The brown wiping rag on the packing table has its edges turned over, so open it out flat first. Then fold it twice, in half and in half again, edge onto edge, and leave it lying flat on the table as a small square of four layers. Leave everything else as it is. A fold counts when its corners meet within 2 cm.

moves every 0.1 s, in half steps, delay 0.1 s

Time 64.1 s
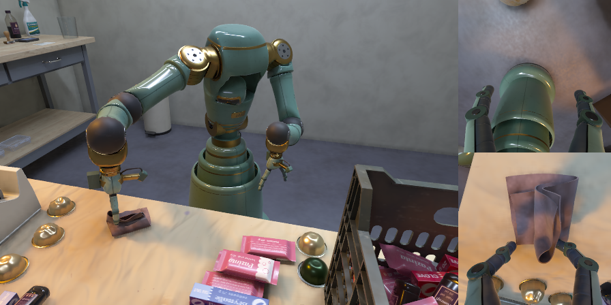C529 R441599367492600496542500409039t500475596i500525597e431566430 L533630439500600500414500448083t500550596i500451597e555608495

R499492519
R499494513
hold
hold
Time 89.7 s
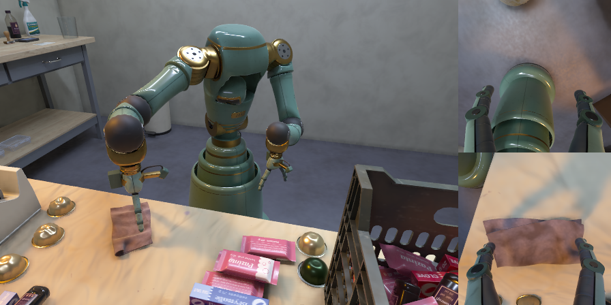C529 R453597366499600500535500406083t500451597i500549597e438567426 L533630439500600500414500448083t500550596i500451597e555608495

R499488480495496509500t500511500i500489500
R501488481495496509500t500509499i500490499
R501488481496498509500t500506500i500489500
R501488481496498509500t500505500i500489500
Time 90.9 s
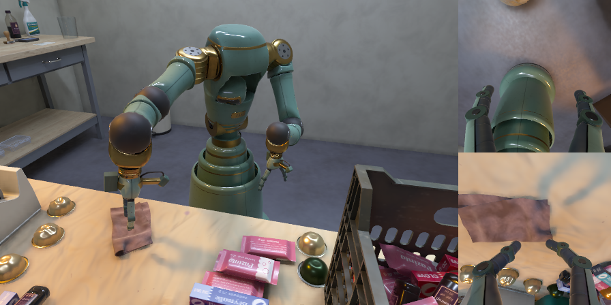C529 R453592354484598493541500409024t500480596i500515596e452559419 L533630439500600500414500448083t500550596i500451597e555608495

R502500505500502500500
R503512508499506502500
R505526508499510504500
R503534508
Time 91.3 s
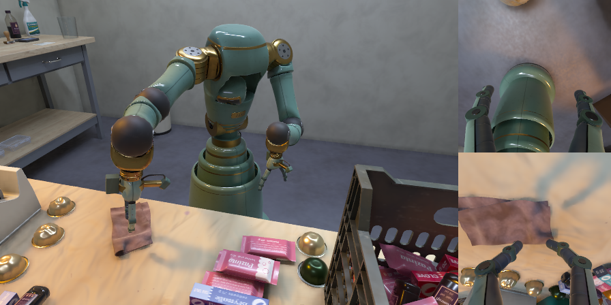C529 R453594354483598493538500408025t500482597i500517597e452560419 L533630439500600500414500448083t500550596i500451597e555608495

R502536505499504502500
R500532504
R502526505
R500516504
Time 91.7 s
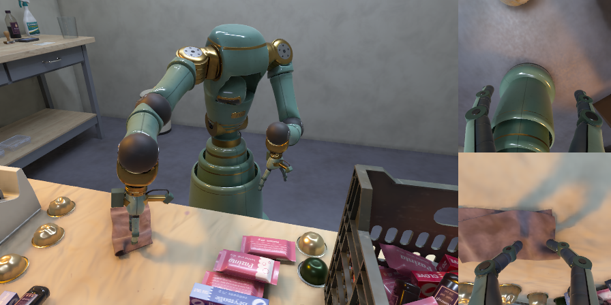C529 R454602354482598494536501407025t500482597i500518597e452563420 L533630439500600500414500448083t500550596i500451597e555608495

R500508504
R500504506
hold
hold
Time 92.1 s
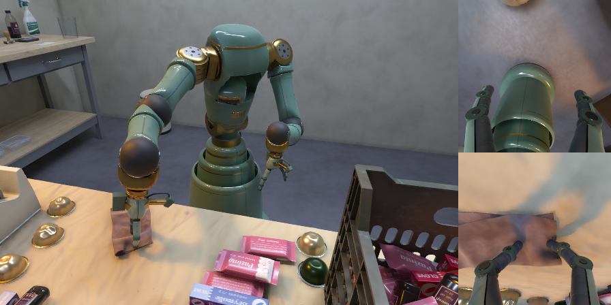C529 R454603354482598493536500407025t500482597i500518596e453564420 L533630439500600500414500448083t500550596i500451597e555608495

R500504504t500505500i500496501
hold
Rt500505500
Rt500506500i500495500
Rt500505500
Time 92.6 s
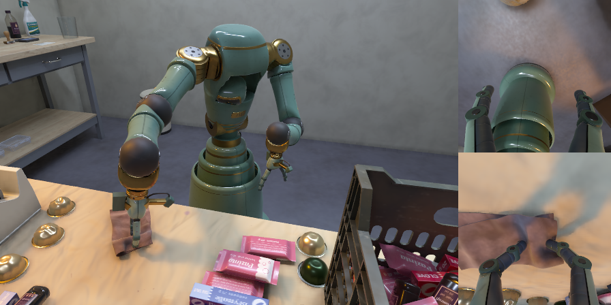C529 R454603354482598493536500407019t500487597i500517597e453564420 L533630439500600500414500448083t500550596i500451597e555608495

Rt500506500i500495500
Rt500506500i500495500
Rt500505500
Rt500505500i500496500
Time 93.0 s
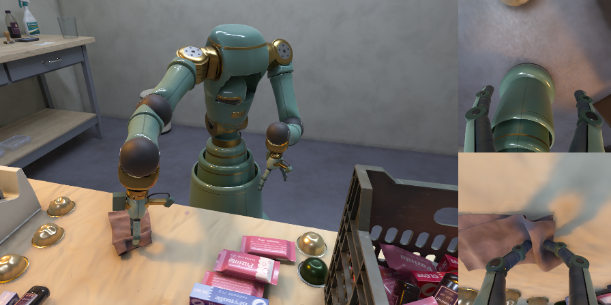C529 R454603354482598493536500407010t500493597i500514596e453564420 L533630439500600500414500448083t500550596i500451597e555608495

Rt500505500i500501501
Rt500505500
Rt500505500
Rt500502499i500498500
Rt500509495i500486495
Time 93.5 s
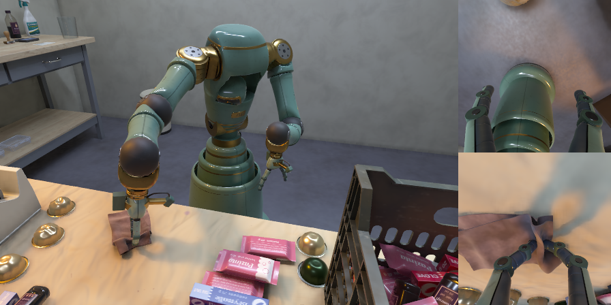C529 R454603354482598493536500407004t500499597i500513597e453564420 L533630439500600500414500448083t500550596i500451597e555608495

Rt500515490i500476488
Rt500518487i500472483
R500500506
R499492508
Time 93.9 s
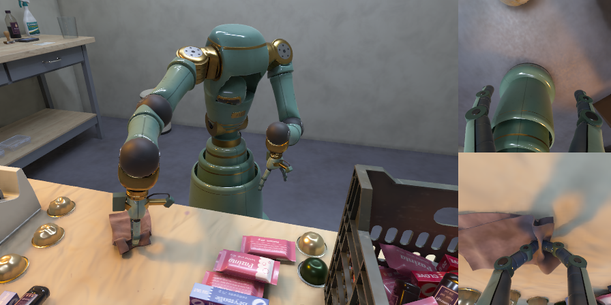C529 R454603354482598493536500407000t500500595i500511595e453564420 L533630439500600500414500448083t500550596i500451597e555608495

R498480510498500499500
R496470516494500498500
R494468521491500496500
R490470526487500495500
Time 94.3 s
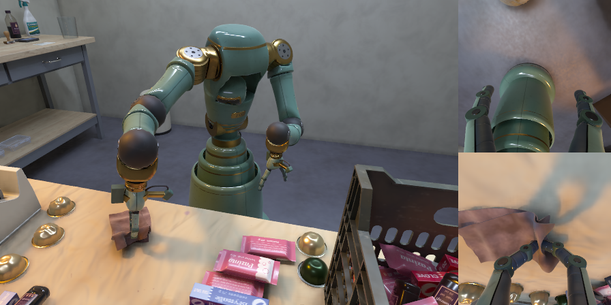C529 R453599356483598491536498407000t500500595i500511595e449565421 L533630439500600500414500448083t500550596i500451597e555608495

R490474531485500494500
R490482532485500494500
R491488529487500495500
R495492519491500496500
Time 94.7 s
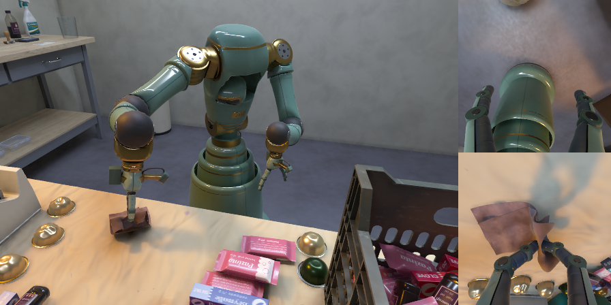C529 R451595361487597480535486407000t500500595i500511595e436567427 L533630439500600500414500448083t500550596i500451597e555608495

hold
hold
hold
R496502511491498496500
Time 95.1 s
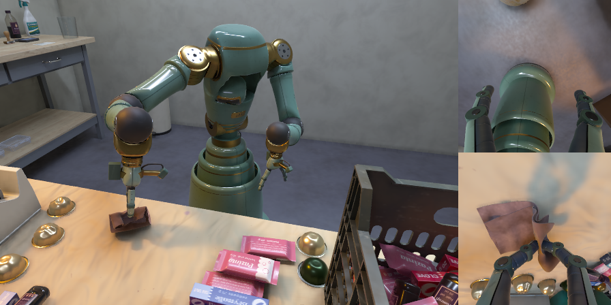C529 R450594363488597478535483408000t500500595i500511595e432567429 L533630439500600500414500448083t500550596i500451597e555608495

R492504521479498492500
R491506524478500491500
R494508521481500493500e455476534
R496512516485498494500e467476526
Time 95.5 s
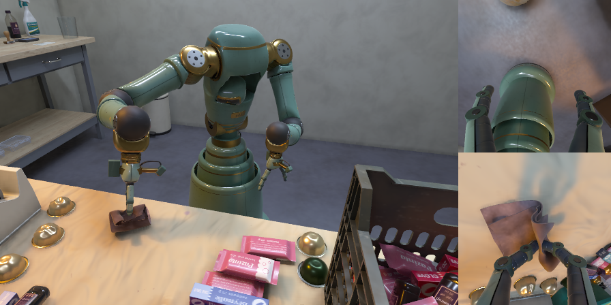C529 R449596366492594466535470411000t500500595i500511596e424566435 L533630439500600500414500448083t500550596i500451597e555608495

R497514514487498495500
R496518511489500496500
R496518509493500495500
R500510506
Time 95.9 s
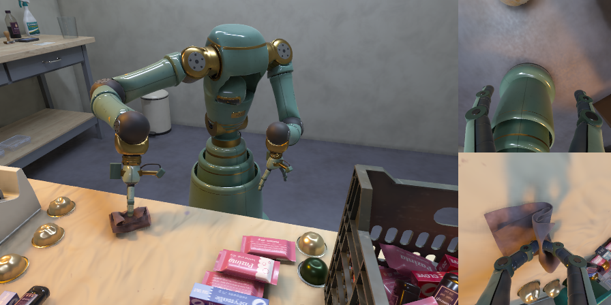C529 R448599368496590457534461414000t500501595i500511596e418560440 L533630439500600500414500448083t500550596i500451597e555608495

R500502504498500499500
hold
R499498502
hold
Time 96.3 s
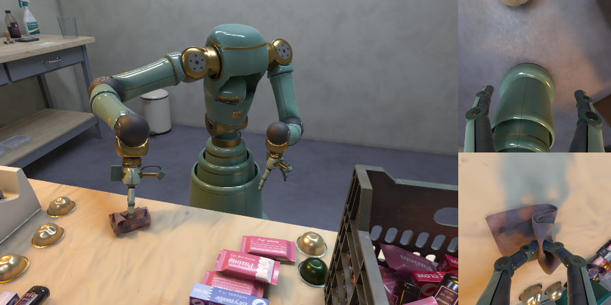C529 R448601368497590457534460415000t500501595i500511596e417559441 L533630439500600500414500448083t500550596i500451597e555608495

R500498506
R498498510
R498496512
R499498513
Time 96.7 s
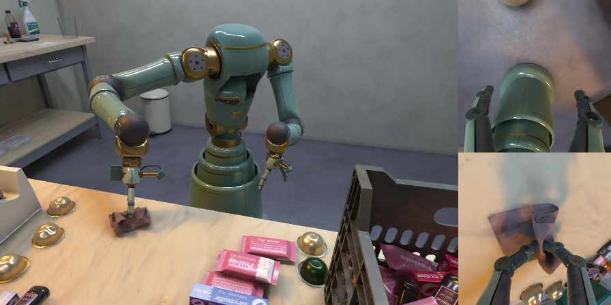C529 R448601369497590457534460415000t500501595i500511596e417558442 L533630439500600500414500448083t500550596i500451597e555608495

hold
hold
hold
R500496504500504500500
R502496507500508500500
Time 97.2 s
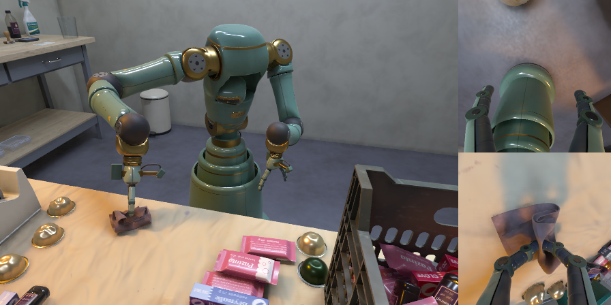C529 R448601370497590457534460415000t500501595i500511596e416557442 L533630439500600500414500448083t500550596i500451597e555608495

R502498507500510500500
R502498507498510499500
hold
R499498504500502500500
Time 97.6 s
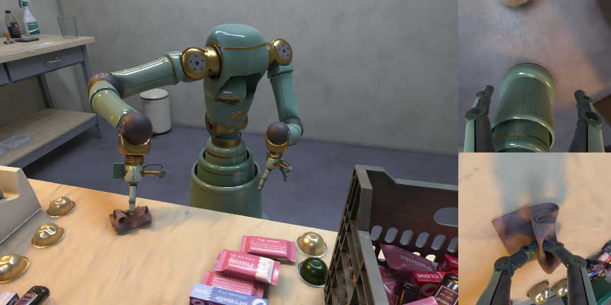C529 R448601370494590457528460413000t500501595i500511596e416557442 L533630439500600500414500448083t500550596i500451597e555608495

hold
hold
R499496502509500499500i500473484
R500496500519500496500t500509493i500480490
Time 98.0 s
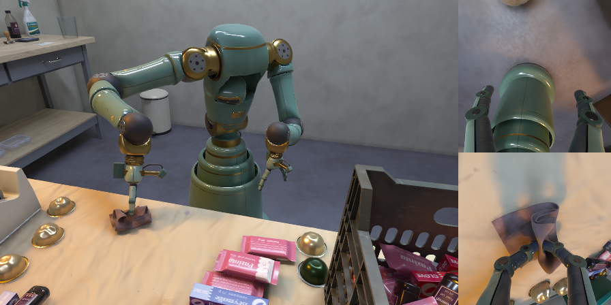C529 R448601371494590457527460412000t500501595i500511596e416557442 L533630439500600500414500448083t500550596i500451597e555608495

R502496501523500496500t500494499i500494498
R501492503525500497500t500483501i500505501
R499480502525500497500t500482501i500509501
R500470500525500497500t500486501i500510502
